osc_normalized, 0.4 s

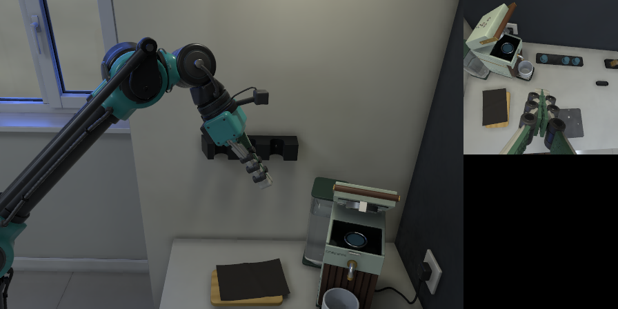R 775 154 516, 53 -12 -84, -18 -98 3, 0. Camera 729 -534 983, -2 86 -51, 100 2 0

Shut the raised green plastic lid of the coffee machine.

[0.456, 0.340, -0.103, -0.036, -0.234, -0.053, 0.99]
